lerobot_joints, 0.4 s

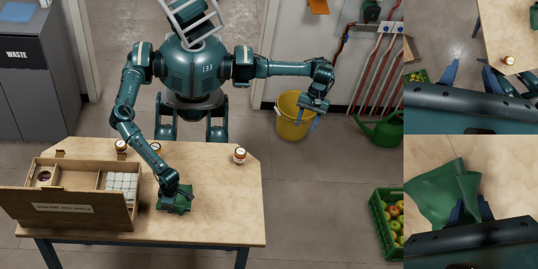R joints 90 9 -110 56 104 -75 -35, 566 -65 13, -5 2 -100, 98 -18 -5, 30. L joints 105 91 -69 107 104 -102 -5, 368 441 301, 34 -16 -92, -43 -90 0, 50. Torso joints 374. Base. Camera 1552 27 1586, -66 1 -75, -2 100 3
{"right_j1.pos": 89.8, "right_j2.pos": 9.1, "right_j3.pos": -109.7, "right_j4.pos": 56.0, "right_j5.pos": 103.9, "right_j6.pos": -75.0, "right_j7.pos": -35.2, "right_grip.pos": 28, "left_j1.pos": 105.2, "left_j2.pos": 91.0, "left_j3.pos": -68.7, "left_j4.pos": 107.3, "left_j5.pos": 104.0, "left_j6.pos": -102.5, "left_j7.pos": -4.6, "left_grip.pos": 45, "t1.pos": 373.9, "forward.pos": 0.0, "left.pos": 0.0, "turn_left.pos": 0.0}

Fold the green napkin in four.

{"right_j1.pos": 89.8, "right_j2.pos": 9.5, "right_j3.pos": -110.0, "right_j4.pos": 57.6, "right_j5.pos": 103.5, "right_j6.pos": -74.9, "right_j7.pos": -33.9, "right_grip.pos": 18, "left_j1.pos": 105.2, "left_j2.pos": 90.8, "left_j3.pos": -68.7, "left_j4.pos": 107.1, "left_j5.pos": 104.0, "left_j6.pos": -102.5, "left_j7.pos": -4.6, "left_grip.pos": 45, "t1.pos": 373.6, "forward.pos": 0.0, "left.pos": -0.2, "turn_left.pos": 0.0}
